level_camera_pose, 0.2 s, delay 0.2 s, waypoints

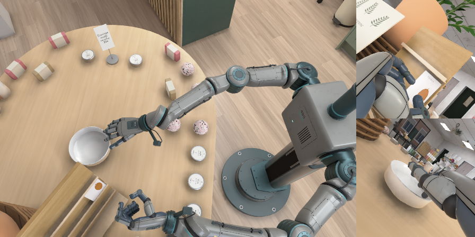R -230 984 370, -40 91 -5, -91 -41 -10, 0, tips 65 96 80, 22 109 116, 5 93 116, -14 115 114, -33 100 98. L -154 767 109, -66 -3 76, 73 24 64, 8, tips 17 -29 104, 18 -66 105, 6 -36 87, -9 -31 78, -19 -32 71. Camera 1037, 0 90 43, 100 0 0
R443746342460591495409459490000t500500500i500500500m500500500r500500500l500500500 L461692277434497576573524564008t500500500i500500500m500500500r500500500l500500500

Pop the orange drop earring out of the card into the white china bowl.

R438747341451587488416450480000t499499501i501508496r500504499l499506496 L453695279420493560558520579007r501500500l501500500
